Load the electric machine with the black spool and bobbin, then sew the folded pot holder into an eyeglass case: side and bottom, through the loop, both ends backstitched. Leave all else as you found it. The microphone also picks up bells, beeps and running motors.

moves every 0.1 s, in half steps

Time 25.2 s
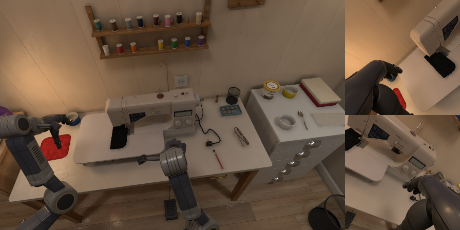C550 R492678341500600500501500600096t515488623i521606624m504606625r487607622l472604602e518691282 L381662363500600500499500400096t515512623i521394624m504394625r487393622l472396602e392677303

R498498498 L498498498
E490503
E464512
L498500496 E432523
E404532
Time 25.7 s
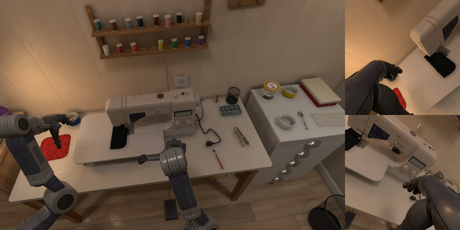C550 R492678341500600500501500600096t515488623i521606624m504606625r487607622l472604602e518691282 L381662363500600500499500400096t515512623i521394624m504394625r487393622l472396602e392677303

E393535
E403532
E431523
hold
hold
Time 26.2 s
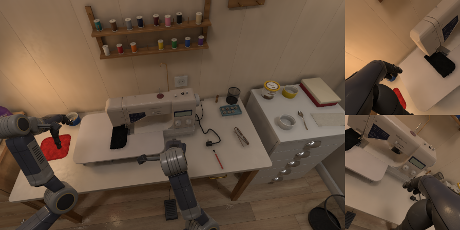C550 R492678341500600500501500600096t515488623i521606624m504606625r487607622l472604602e518691282 L381662363500600500499500400096t515512623i521394624m504394625r487393622l472396602e392677303

hold
hold
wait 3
E510508
E535529
E567555
